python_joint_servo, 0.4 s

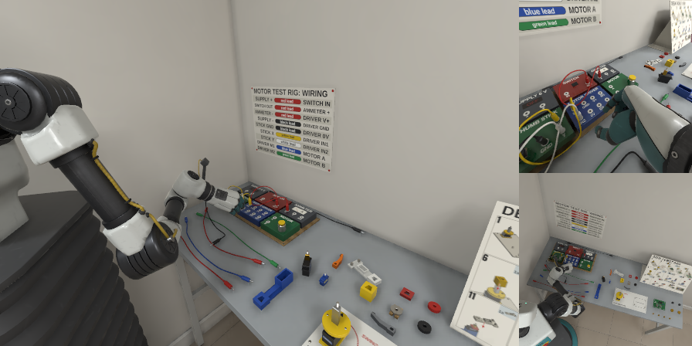R joints -10 20 98 -28 -79 132, 369 -477 85, 53 -20 -83, -36 -93 0, 18, tips 15 24 124, 15 70 126, 6 44 72, -10 40 66, -22 40 59. Torso joints 452. Base. Camera -459 -511 580, 91 -7 -41, -11 -99 -7
arm.servo_j([-0.166, 0.353, 1.705, -0.495, -1.376, 2.303])
arm.gripper.move(0.018)
arm.move_thumb(0.015, 0.024, 0.124)
arm.move_index(0.015, 0.070, 0.126)
arm.move_middle(0.006, 0.044, 0.072)
arm.move_ring(-0.010, 0.040, 0.066)
arm.move_little(-0.022, 0.040, 0.059)
torso.move(0.452)
base.move(0.000, 0.000, 0.000)

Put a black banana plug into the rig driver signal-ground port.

arm.servo_j([-0.084, 0.258, 1.733, -0.456, -1.745, 2.269])
arm.move_index(0.015, 0.070, 0.125)
arm.move_middle(0.006, 0.044, 0.074)
arm.move_little(-0.021, 0.039, 0.060)
